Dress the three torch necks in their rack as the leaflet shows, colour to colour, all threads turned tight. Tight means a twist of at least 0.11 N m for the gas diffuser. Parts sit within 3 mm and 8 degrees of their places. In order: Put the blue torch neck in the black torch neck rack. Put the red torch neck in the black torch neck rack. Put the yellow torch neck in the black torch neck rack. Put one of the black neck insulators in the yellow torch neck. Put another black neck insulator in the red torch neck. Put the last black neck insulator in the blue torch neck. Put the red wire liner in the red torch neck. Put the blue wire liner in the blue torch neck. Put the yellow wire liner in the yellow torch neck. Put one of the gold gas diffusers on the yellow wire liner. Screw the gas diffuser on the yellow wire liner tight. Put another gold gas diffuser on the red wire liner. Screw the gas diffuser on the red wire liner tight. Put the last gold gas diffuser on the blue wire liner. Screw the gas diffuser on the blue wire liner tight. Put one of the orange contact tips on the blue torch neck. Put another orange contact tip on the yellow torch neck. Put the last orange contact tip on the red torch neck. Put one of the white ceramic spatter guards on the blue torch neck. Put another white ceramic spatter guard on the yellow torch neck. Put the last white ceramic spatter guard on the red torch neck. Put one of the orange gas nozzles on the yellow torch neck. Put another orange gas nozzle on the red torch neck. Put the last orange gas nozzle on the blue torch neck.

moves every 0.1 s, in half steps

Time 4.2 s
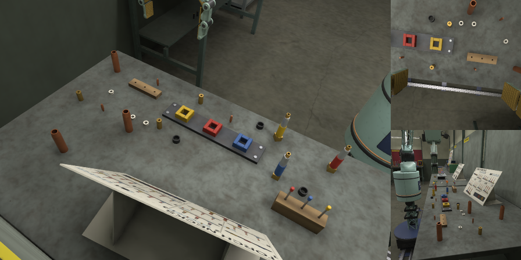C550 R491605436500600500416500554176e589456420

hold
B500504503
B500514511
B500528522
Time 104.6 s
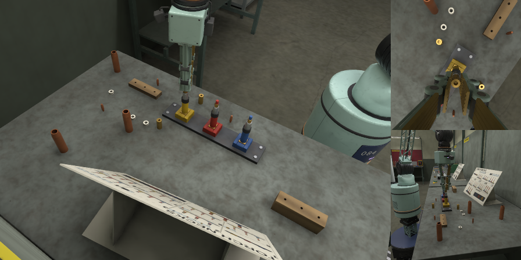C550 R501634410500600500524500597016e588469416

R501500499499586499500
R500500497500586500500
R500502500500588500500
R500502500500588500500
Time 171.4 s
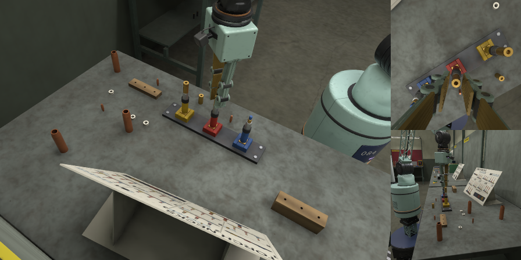C550 R525634395500600500462500592027e603462409

R500500500500416500500
R500502500500416500500
R499500501500416500500
R499500501500416500500
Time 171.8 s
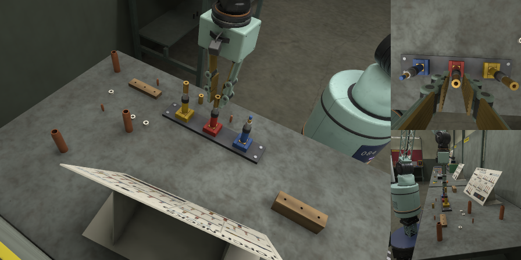C550 R524634395500600500416500554027e602462409

R500500500500416500500
R500500500500416500500
R500500500500416500500
R500500500499416501500
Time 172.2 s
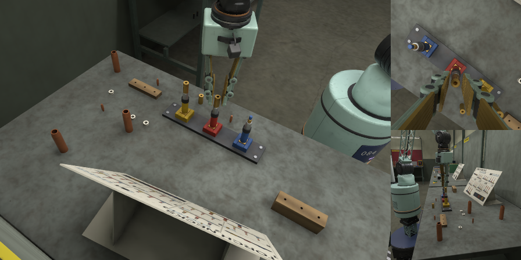C550 R524634395500600500400500497027e602462409

R500500500499416501500
R500500500500416500500
R500500500501416501500
R500500500501416501500
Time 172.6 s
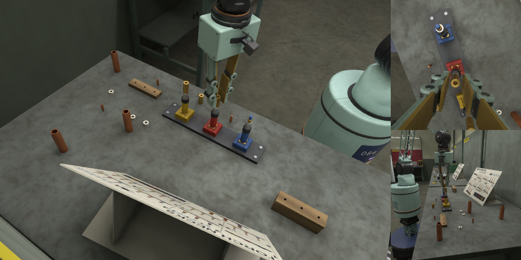C550 R524635395500600500420500440027e602462409

R501498501500416500500
R499500499500416500500
R500500500500416500500
R500500500500416500500
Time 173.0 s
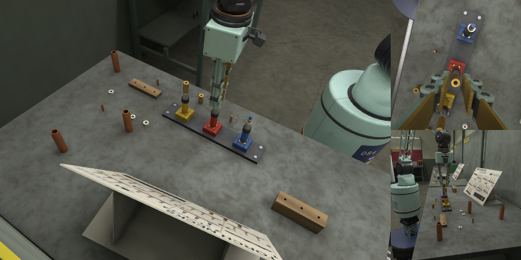C550 R525634395500600500468500405027e603462409

R499500501500432500473
R499500501500462500500
hold
hold
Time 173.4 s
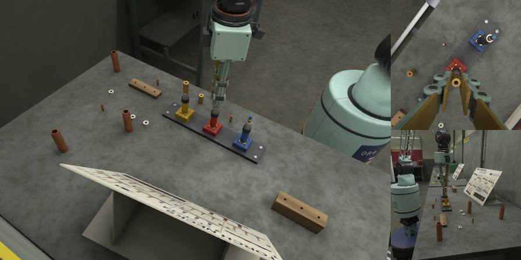C550 R525634395500600500500500400017e603462409

hold
hold
R500502500500516500500
R500502500500548500500
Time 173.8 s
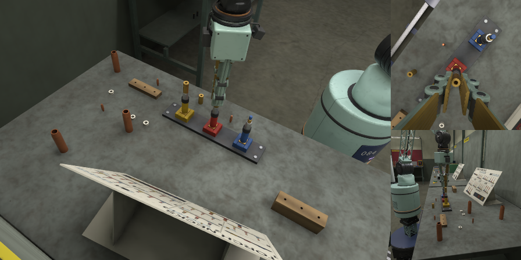C550 R525634395500600500496500400016e603462409

R500502500500576500500
R500502500500586500500
R500502500500588500500
R500502500500588500500
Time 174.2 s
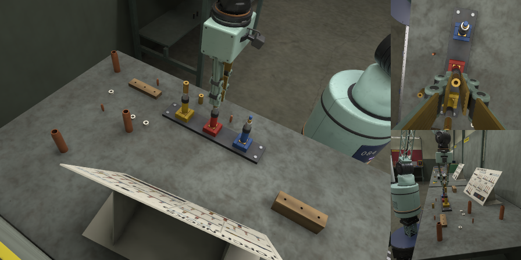C550 R525634395500600500443500418016e603462409

R500502500500588500500
R500502500500586500500
R500502500499586501500
R500502500499586501500
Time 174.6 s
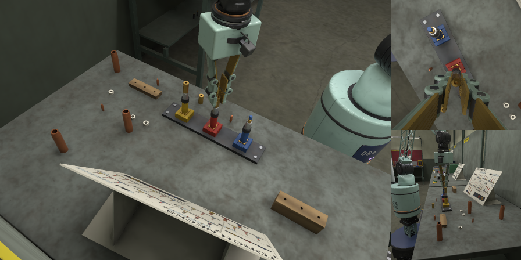C550 R525634395500600500405500467016e602462409

R500502500500586500500
R500502500500586500500
R500502500500586500500
R501502501500586500500
